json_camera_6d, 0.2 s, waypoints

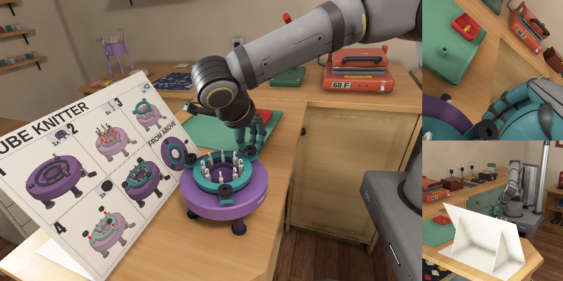R 86 18 536, 11 84 53, 66 -46 60, 20, tips 14 23 104, 18 56 105, 3 56 105. Base. Camera 425, -11 -85 -52
{"arm": {"position": [0.086, 0.018, 0.536], "rotation": [-0.743, -0.285, 0.606, 0.661, -0.457, 0.596], "gripper": 0.020, "thumb": [0.014, 0.023, 0.104], "index": [0.018, 0.056, 0.105], "middle": [0.003, 0.056, 0.105]}, "base": [0.000, 0.000, 0.000]}

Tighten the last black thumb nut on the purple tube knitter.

{"arm": {"position": [0.086, 0.019, 0.536], "rotation": [-0.744, -0.283, 0.605, 0.660, -0.457, 0.597], "gripper": 0.025, "thumb": [0.013, 0.020, 0.105], "index": [0.018, 0.059, 0.106], "middle": [0.003, 0.059, 0.106]}, "base": [0.000, -0.001, 0.000]}
